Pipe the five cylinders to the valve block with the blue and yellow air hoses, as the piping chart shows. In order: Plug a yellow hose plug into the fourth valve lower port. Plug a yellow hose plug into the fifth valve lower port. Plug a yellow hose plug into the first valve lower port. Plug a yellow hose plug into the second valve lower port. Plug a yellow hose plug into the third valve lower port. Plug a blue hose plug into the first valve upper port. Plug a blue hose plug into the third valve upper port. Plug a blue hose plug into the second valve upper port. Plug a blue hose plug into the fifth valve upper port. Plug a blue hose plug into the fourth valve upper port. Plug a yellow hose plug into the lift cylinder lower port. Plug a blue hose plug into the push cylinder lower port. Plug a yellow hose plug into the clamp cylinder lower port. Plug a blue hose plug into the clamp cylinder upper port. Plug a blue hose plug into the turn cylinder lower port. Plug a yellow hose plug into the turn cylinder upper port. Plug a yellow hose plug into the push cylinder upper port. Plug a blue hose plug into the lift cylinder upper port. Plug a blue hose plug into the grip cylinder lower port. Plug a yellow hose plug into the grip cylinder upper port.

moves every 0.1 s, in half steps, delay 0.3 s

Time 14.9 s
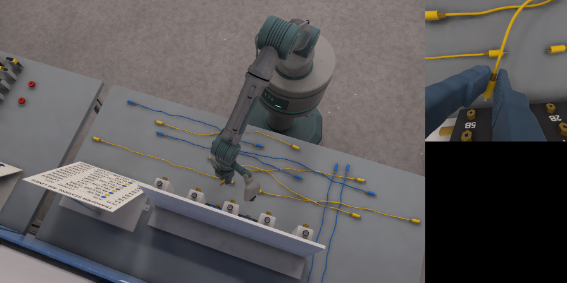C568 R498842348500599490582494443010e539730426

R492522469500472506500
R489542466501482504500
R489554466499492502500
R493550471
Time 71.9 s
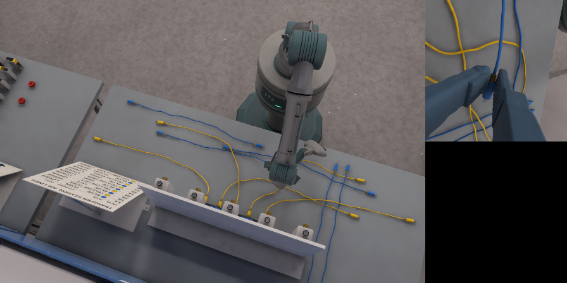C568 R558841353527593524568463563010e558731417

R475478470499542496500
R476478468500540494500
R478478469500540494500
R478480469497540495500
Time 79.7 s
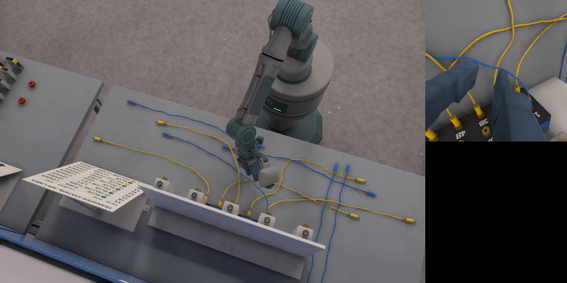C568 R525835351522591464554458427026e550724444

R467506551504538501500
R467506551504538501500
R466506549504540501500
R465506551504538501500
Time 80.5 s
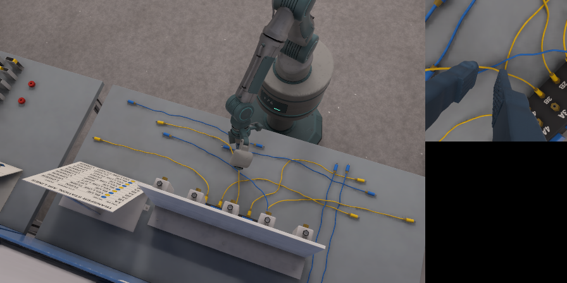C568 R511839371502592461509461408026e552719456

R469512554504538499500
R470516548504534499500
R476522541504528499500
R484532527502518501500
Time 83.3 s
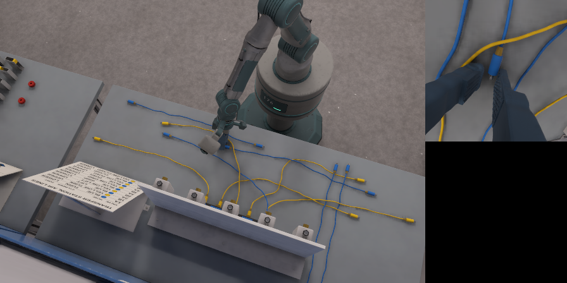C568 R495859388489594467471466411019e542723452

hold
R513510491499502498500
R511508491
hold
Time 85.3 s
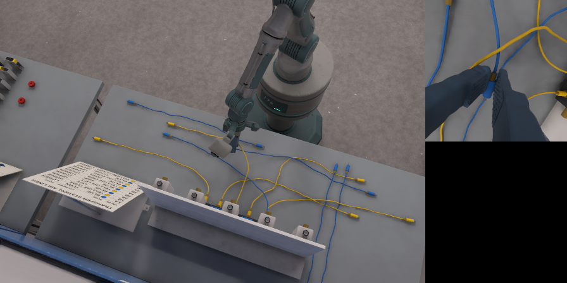C568 R503844380489594468471466411010e552719458

hold
R502498501
hold
hold
R502498501
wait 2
R501498502
R504496495500492500500
R506490479498478501500
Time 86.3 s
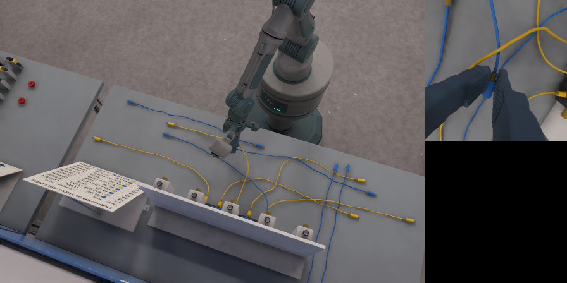C568 R503844380489594468471466411010e552719458

R509486467496466501500
R510484463495460503500
R510484463494460500500
R509484461494460500500
R509484461494460500500
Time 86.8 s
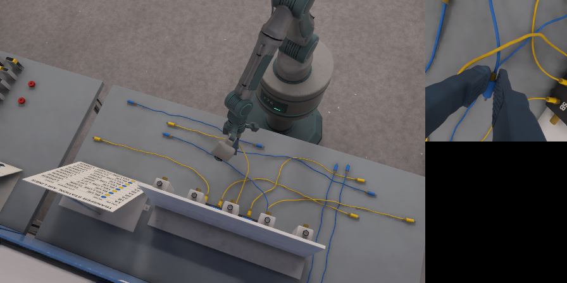C568 R505842375494594465486465407010e551720456

R511484461496460501500
R511482461494460500500
R509482461494462500500
R506482462494462498500
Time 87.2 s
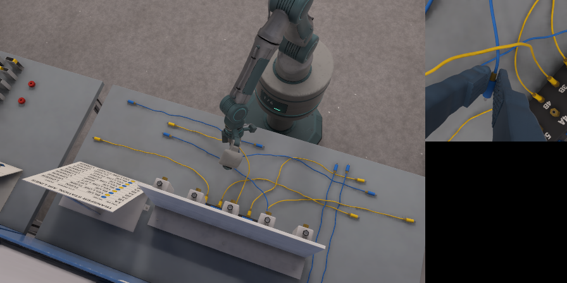C568 R506839367503592462513461409010e548722452

R508484463494460498500
R508484463494460498500
R510486463494460498500
R510486465494460498500
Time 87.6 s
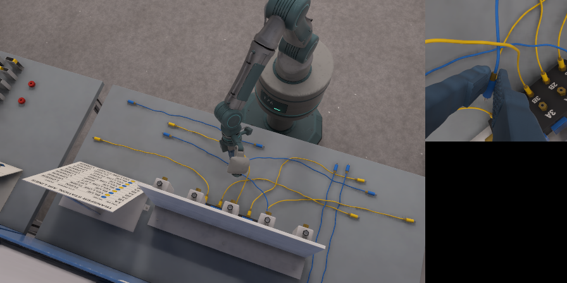C568 R508836359514591461537459417010e545724447

R508486465494460498500
R510484465495462496500
R510484465497462497500
R510484465497460497500
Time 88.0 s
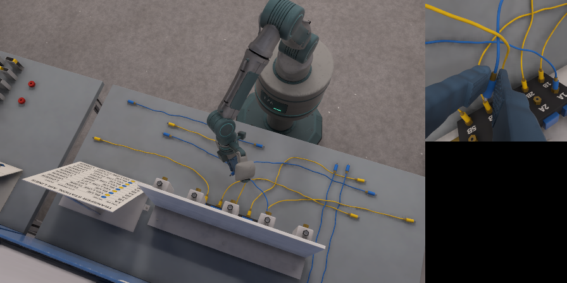C568 R509834352525590463558456432010e541728441

R508484463497460497500
R508486463495462496500
R508488463495462496500
R504504464497468497500
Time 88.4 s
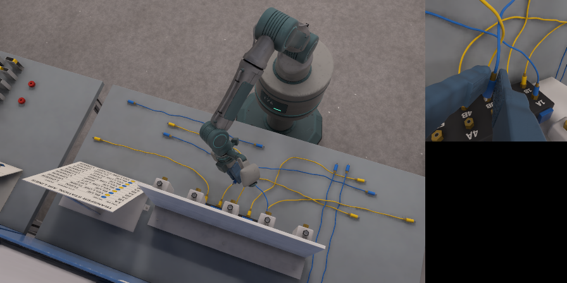C568 R511831345536588470574453451010e537734434

R497528460499478498500
R494548461499488498500
R493552465
R494538476
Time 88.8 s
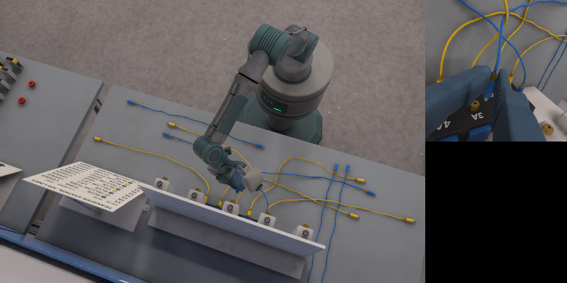C568 R512831337544587478582451471010e532743424

R497518489
hold
hold
hold
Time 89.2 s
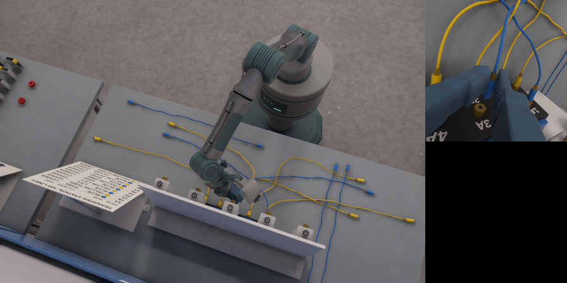C568 R510840330546586479583450474010e529751418

hold
R496496493
R492492483
R493494481
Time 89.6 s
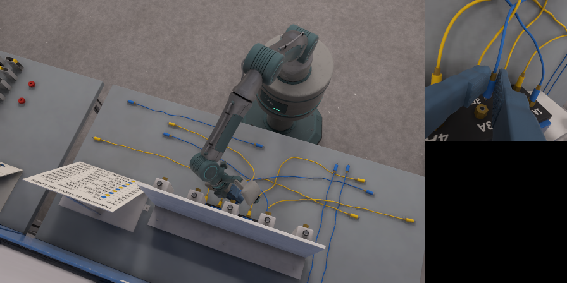C568 R510841330546586479583450474010e529750419

R496496486
R495496488
R496494486
R494494484
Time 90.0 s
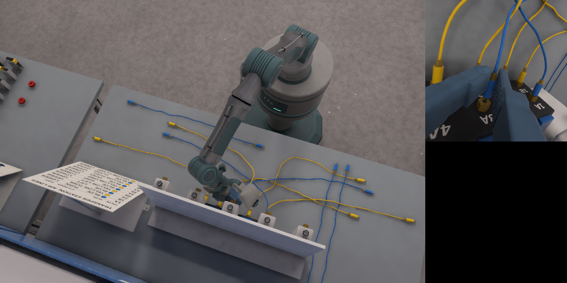C568 R509840327546586479583450474010e528753416

R494494484
R494494486
R496494491
R499496498
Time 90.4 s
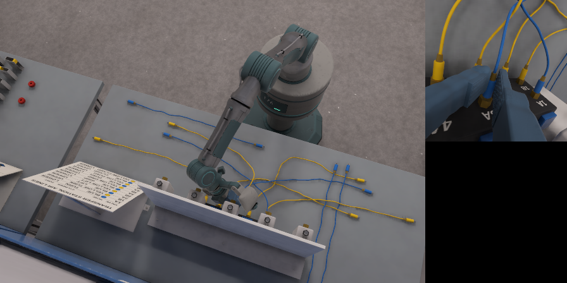C568 R508840325546586480583450474010e527757414

R499496502498500501500
R501496504
hold
hold
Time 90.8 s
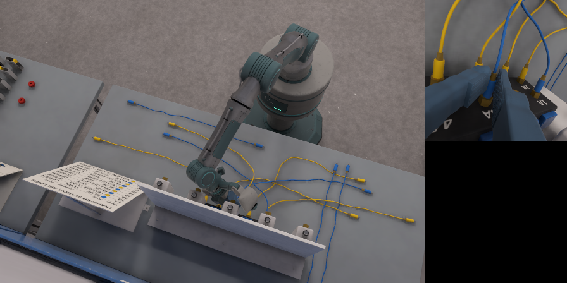C568 R508840325546586479583450474010e527756415

R499496502500500500517
R500496500
hold
R500496500
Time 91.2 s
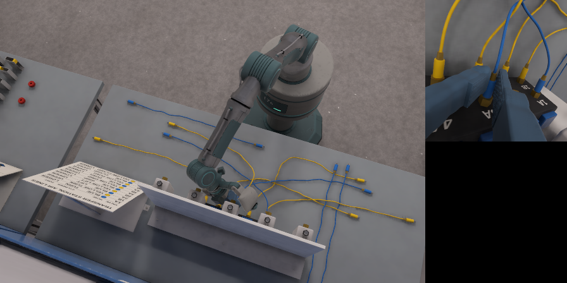C568 R508840325546586479583450475010e528755415

hold
R501496502
R506492510
R511484520
R515462535
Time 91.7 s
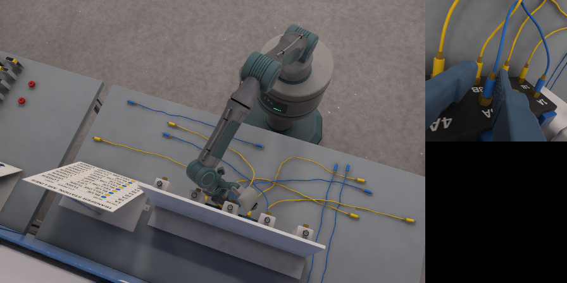C568 R508840325546586479583450474027e528756415

R516442548500498500500
R520434553500492500500
R529444554500486500500
R541468540502476501500
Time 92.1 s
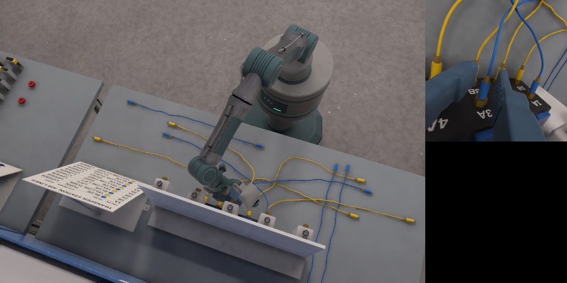C568 R510835329546586479583450475027e530748420

R548486530501466502500
R553502519503458503500
R551506518503458503500
R551506516502458501500
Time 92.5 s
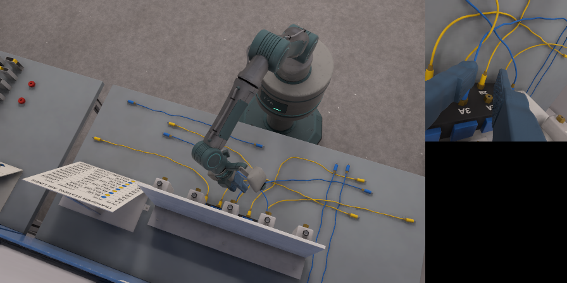C568 R516826338547587484585450484027e535742425

R551504516502458501500
R551504516501458502500
R551504516501458502500
R551506518499458502500
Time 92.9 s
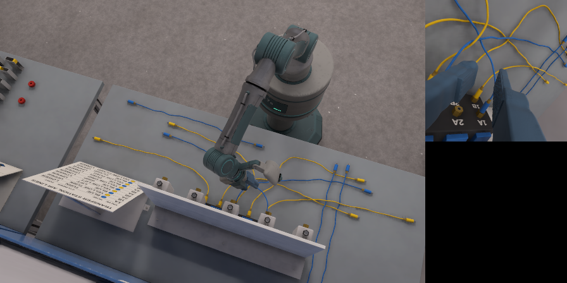C568 R526828341548588499587452509027e539742421

R551506516499458502500
R550506516501458502500
R547504517501458502500
R547504517499458502500
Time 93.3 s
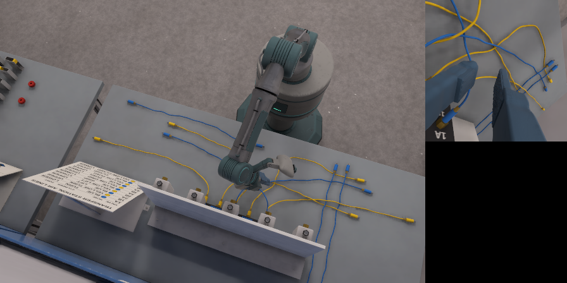C568 R537829344545589513582454534027e545743419

R549504518499460502500
R547504517499460502500
R545506517499458502500
R545504517499458502500
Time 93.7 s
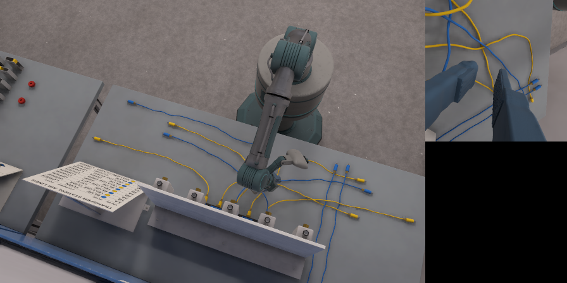C568 R546831347538589525569455557027e551742417

R548504515499458502500
R548504515499460502500
R548504515498458501500
R548504515498458501500
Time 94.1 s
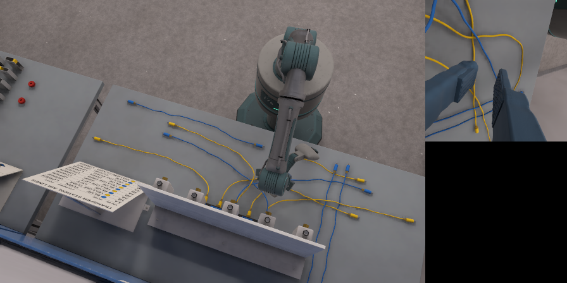C568 R556832349528590534551456574027e558742415

R548504513498458501500
R548504513498460501500
R546502515498460501500
R548504515498458499500
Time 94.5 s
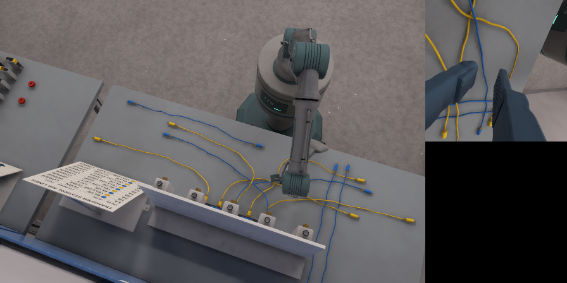C568 R566834352516591539527458586027e566741415

R546504515498458499500
R546506515498458501500
R546504515498460501500
R548504513498460501500
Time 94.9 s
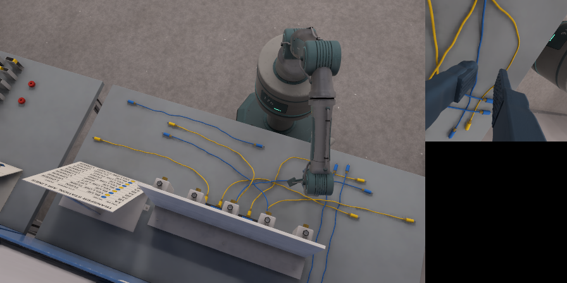C568 R575835354504591540501459591027e573740416

R547504511498458499500
R547504509498458499500
R545502508498458499500
R547504511496460499500
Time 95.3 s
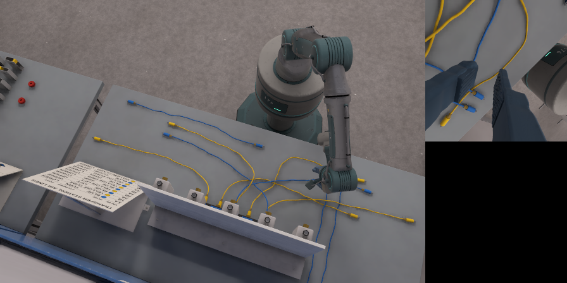C568 R584837356492592539476461589027e581738418

R549504511496460499500
R549504511496458499500
R549504510498458499500
R549504511498458499500
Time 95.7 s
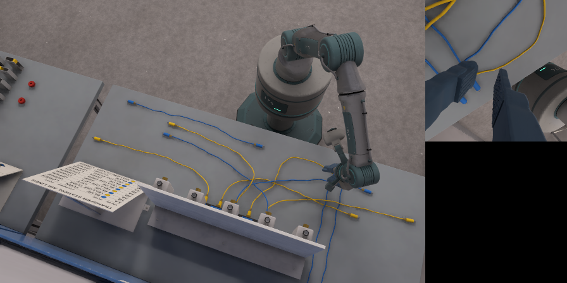C568 R594838358482593533451462579027e588737421

R549506511496460499500
R549506511496460499500
R547506511497460497500
R545512510499462498500
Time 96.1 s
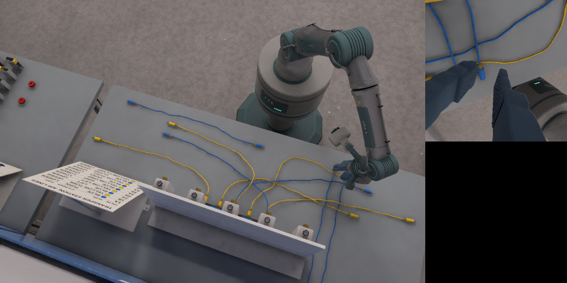C568 R604839359473593525430463562027e594736424

R537520510499466498500
R525532507498478499500
R511540505498488499500
R503530503
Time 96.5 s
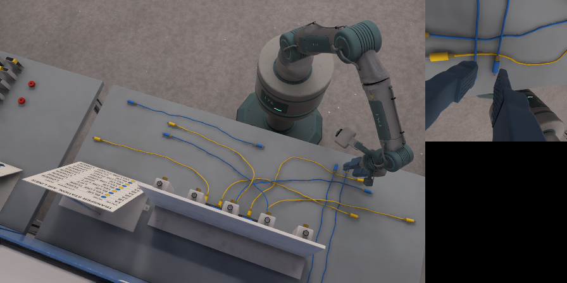C568 R613842361469594516416465541027e599735427

hold
hold
hold
hold
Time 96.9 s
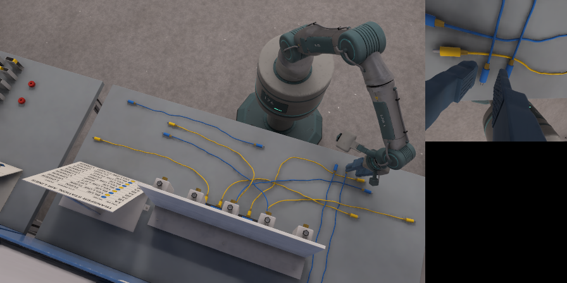C568 R616849361468594512413466534027e601737426

hold
hold
R499496504
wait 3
R494520507500498500487
R491540510
R491548510
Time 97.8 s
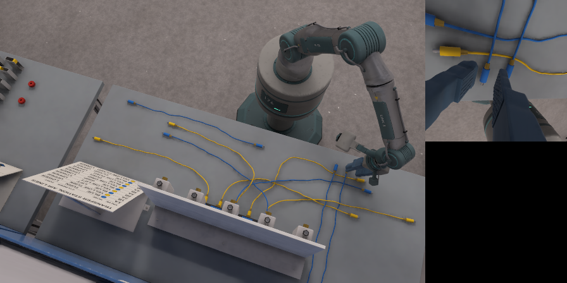C568 R615848362468594512413466534027e601737426

R496538505
R499530504
R501522502
R499512502
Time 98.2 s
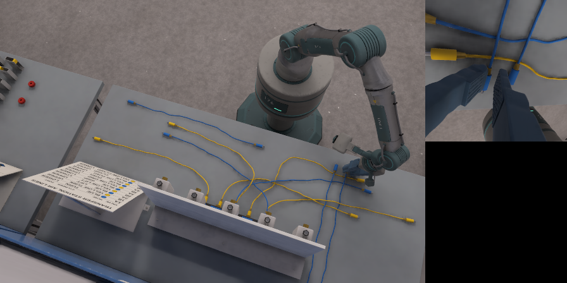C568 R614857363468594512412466534014e602739424

hold
hold
hold
hold
R499504504500500500493
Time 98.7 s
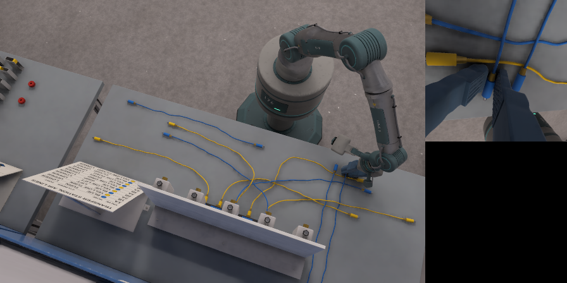C568 R614859363468594512412466534013e602740422

R499504504500500500493
R499504504500500500493
R499504504500500500495
R501484504500500500495
R506452508500500500495
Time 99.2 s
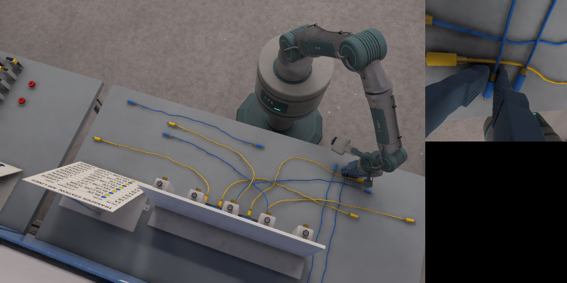C568 R614859363468594512412466534011e602740422

R513422512
R521412520
R521432520
R513464512
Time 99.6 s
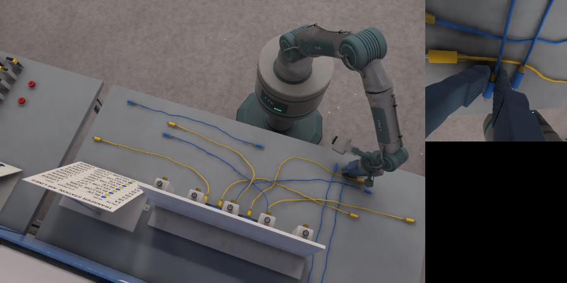C568 R615854363468594512412466534010e601737426

hold
hold
hold
hold
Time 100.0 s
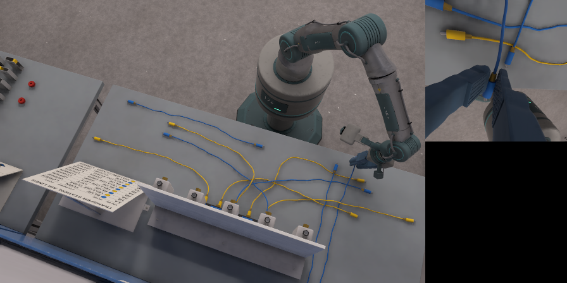C568 R619843366468594512412466534010e601734430

hold
R523482521501510498500
R547464540499524498500
R570448555499534498500
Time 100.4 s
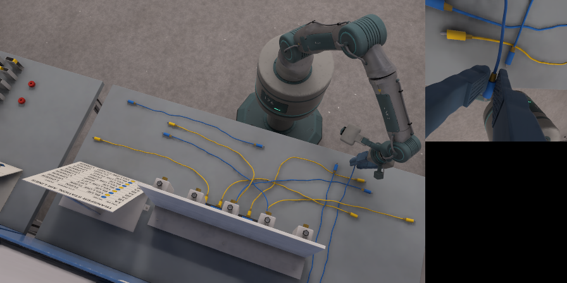C568 R618843366468594512412466534010e601734430

R577444559499538496500
R581442558501540496500
R583440560501540496500
R585438561499540496500
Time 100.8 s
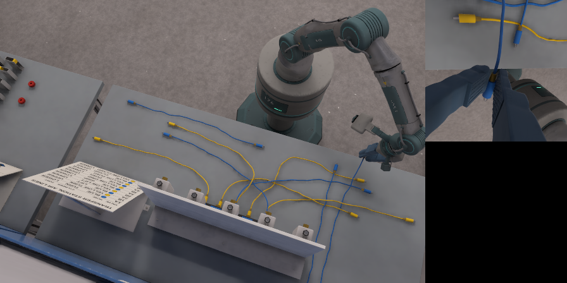C568 R630835375472595517420467551010e603731436

R584438563499542496500
R582436562499542496500
R580438562499542496500
R580438564499540496500
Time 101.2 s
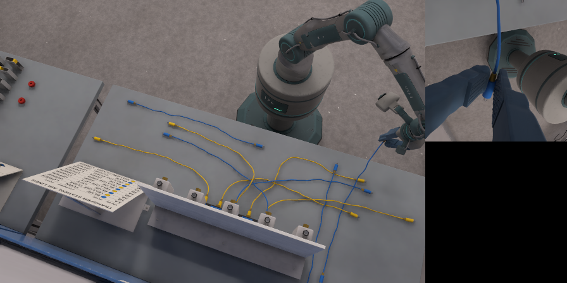C568 R647823386480595523437470571010e605729442

R580440564499540496500
R577440561499542496500
R565446551499542496500
R529460531497542495500
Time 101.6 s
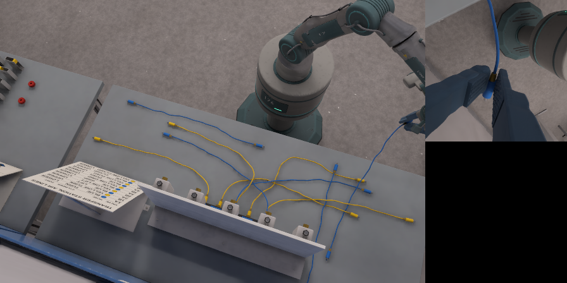C568 R663812398488596526459472587010e607727448

R488478505497540497500
R444496478497540497500
R416508460499540498500
R401514452496542499500
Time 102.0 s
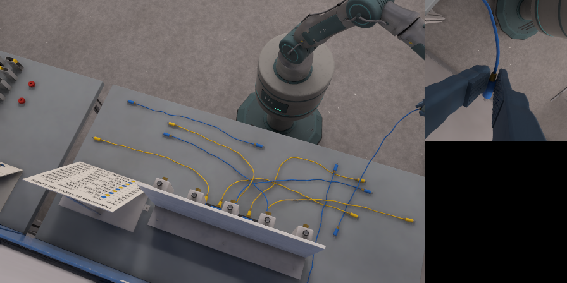C568 R670804404498597525485474595010e605724453

R400514449496542501500
R403512452496540501500
R403514452496540501500
R403516452495540503500
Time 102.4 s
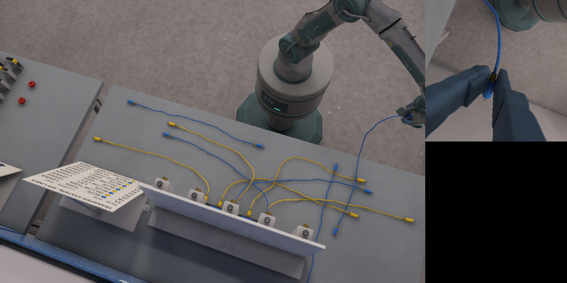C568 R652807395506597523512476596010e594720455

R402516450495540503500
R400516449495540503500
R400518449495540503500
R399516451495540503500
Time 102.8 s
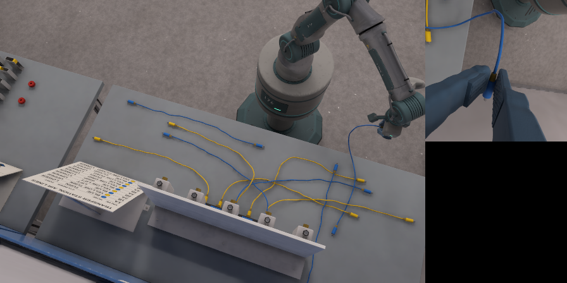C568 R633810385512597519538478590010e586719455

R401516454495540503500
R397514451495540503500
R396514450496540505500
R396514448496540505500
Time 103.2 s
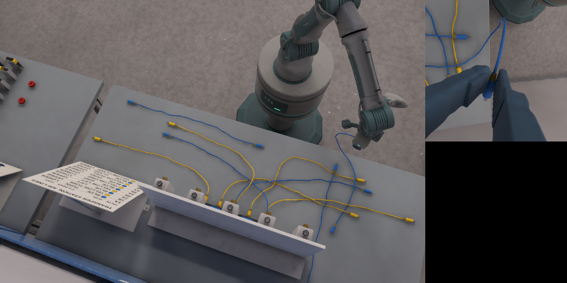C568 R613814375516598513562480576010e580718453

R398516449496540505500
R398516449495540505500
R398516449495540505500
R397516451497540503500
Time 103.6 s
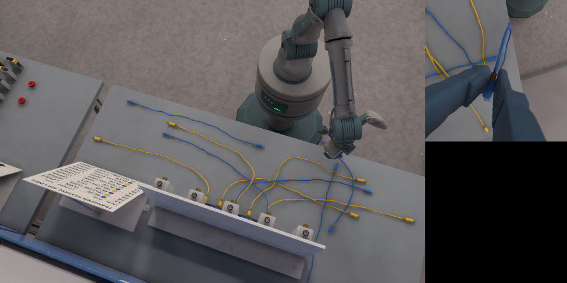C568 R592817365517598507581482556010e575720449

R398516449497540503500
R398518449498540506500
R399518451498540506500
R401516452496540505500
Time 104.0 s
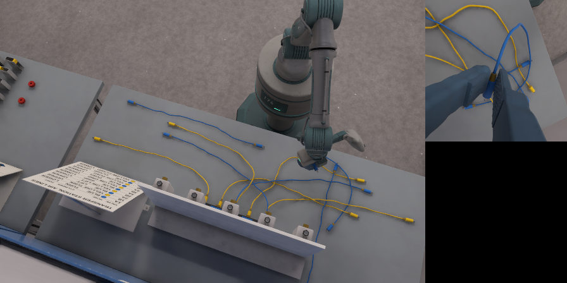C568 R572821354516599501594484531010e569722442

R399516451496540505500
R399516451498540506500
R397520451498542506500
R398520449498540506500
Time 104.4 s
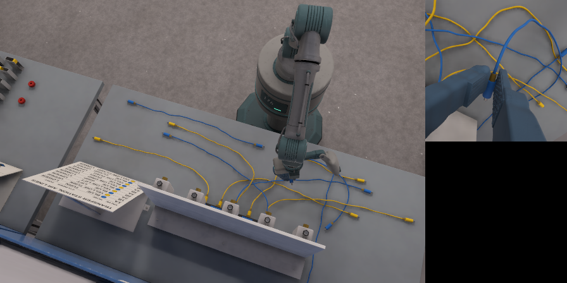C568 R552825345513599496599487504010e562727435

R402524448498536506500
R423536449499528504500
R446552454497518503500
R470556460497510503500
